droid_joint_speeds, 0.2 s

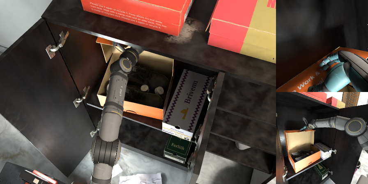R joints -3 42 16 56 -57 23 123, 760 129 385, 69 56 -46, 63 -78 0, 52, tips 13 6 104, 18 71 105, 5 71 105. Torso joints 263. Camera 21 -247 1424, 43 23 -88, 38 -92 -6

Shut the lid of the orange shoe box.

[-0.07, -0.65, -0.19, 1.05, -0.40, -0.03, 0.64, 0.34, 0.000, 0.000, 0.000, 0.000, 0.000, 0.000, 0.000, 0.000, 0.000, -0.003]
